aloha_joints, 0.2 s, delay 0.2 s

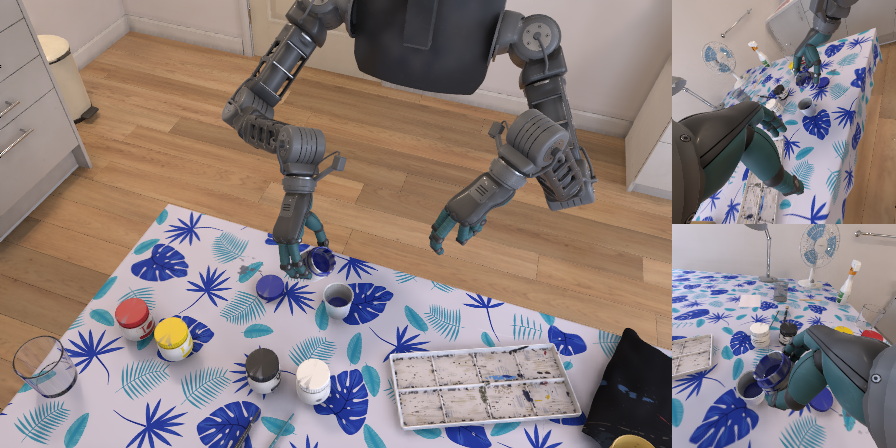R joints 49 23 -44 99 28 -79 72, 635 -47 117, 12 45 -88, 96 -26 -1, 52, tips 16 12 124, 25 79 125, 6 80 125, -10 43 56. L joints 42 29 -14 112 54 -102 -4, 539 200 192, 1 1 -100, -77 64 0, 80, tips 15 1 124, 24 -94 126, 6 -94 125, -10 -40 66. Torso joints 204. Base. Camera 1212 184 919, -64 -21 -74, -34 94 2
[0.729, 0.509, -0.252, 1.952, 0.944, -1.780, -0.063, 0.83, 0.015, 0.001, 0.124, 0.024, -0.094, 0.126, 0.006, -0.094, 0.125, -0.010, -0.040, 0.066, 0.847, 0.397, -0.764, 1.726, 0.496, -1.372, 1.261, 0.54, 0.016, 0.012, 0.124, 0.025, 0.079, 0.125, 0.006, 0.080, 0.125, -0.010, 0.043, 0.056, 0.204, 0.000, 0.000, 0.000]

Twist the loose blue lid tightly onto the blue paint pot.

[0.729, 0.509, -0.253, 1.951, 0.944, -1.780, -0.063, 0.84, 0.015, 0.001, 0.124, 0.024, -0.093, 0.125, 0.007, -0.095, 0.125, -0.010, -0.040, 0.066, 0.848, 0.397, -0.764, 1.725, 0.497, -1.372, 1.260, 0.39, 0.020, 0.062, 0.107, 0.022, 0.052, 0.118, 0.005, 0.054, 0.117, -0.010, 0.043, 0.056, 0.204, 0.000, 0.000, 0.000]
